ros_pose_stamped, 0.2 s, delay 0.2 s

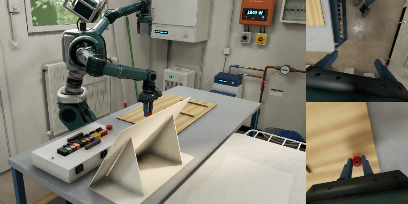R 377 -410 51, 0 0 -100, -74 -67 0, 27. L 447 343 392, 0 0 -100, -57 82 0, 110. Base. Camera 156 -1805 624, 16 93 -34, 99 -16 4
right_pose: {position: {x: 0.3769, y: -0.4095, z: 0.0513}, orientation: {x: 0.915, y: -0.403, z: 0.001, w: 0.002}}
right_gripper: {position: 0.0269}
left_pose: {position: {x: 0.4467, y: 0.3427, z: 0.3918}, orientation: {x: 0.301, y: -0.954, z: 0.002, w: 0.001}}
left_gripper: {position: 0.1100}
base: {forward: 0.0000, left: 0.0000, turn_left: 0.000}

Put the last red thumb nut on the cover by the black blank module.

right_pose: {position: {x: 0.3489, y: -0.4379, z: 0.1146}, orientation: {x: 0.945, y: -0.328, z: -0.002, w: 0.001}}
right_gripper: {position: 0.0171}
left_pose: {position: {x: 0.4468, y: 0.3428, z: 0.3917}, orientation: {x: 0.301, y: -0.954, z: 0.002, w: 0.001}}
